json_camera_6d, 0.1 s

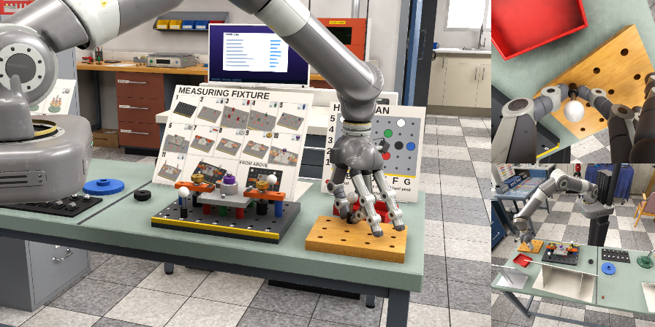R 232 108 1193, -1 96 26, 53 23 -82, 10, tips 0 -18 175, 30 111 168, 0 15 177, -30 110 168. Base. Camera 440, 1 -97 -26
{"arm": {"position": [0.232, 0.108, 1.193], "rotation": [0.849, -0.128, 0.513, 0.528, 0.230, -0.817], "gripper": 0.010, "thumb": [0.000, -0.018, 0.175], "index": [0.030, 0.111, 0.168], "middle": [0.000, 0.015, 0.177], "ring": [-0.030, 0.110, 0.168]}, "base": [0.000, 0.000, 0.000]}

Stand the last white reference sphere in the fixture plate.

{"arm": {"position": [0.232, 0.107, 1.192], "rotation": [0.849, -0.128, 0.513, 0.528, 0.230, -0.817], "gripper": 0.000, "thumb": [0.000, -0.005, 0.169], "index": [0.030, 0.103, 0.173], "middle": [0.000, -0.006, 0.167], "ring": [-0.030, 0.102, 0.173]}, "base": [0.000, 0.000, 0.000]}
